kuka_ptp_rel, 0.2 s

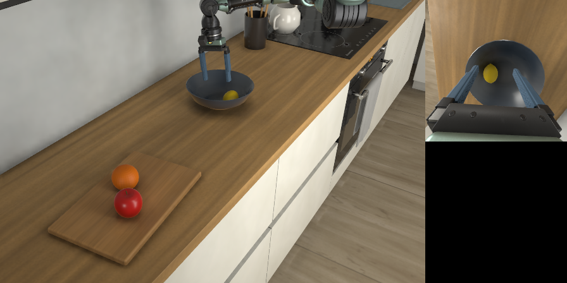R joints 50 85 -99 91 -86 87 -56, 473 -18 130, -18 6 -98, 98 12 -17, 80. Torso joints 730. Camera -312 1194 845, 46 -69 -56, -83 -55 0

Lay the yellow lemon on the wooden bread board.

PTP_REL {A1 1.75, A2 -0.13, A3 -1.35, A4 -2.68, A5 -0.64, A6 0.30, A7 -6.28}
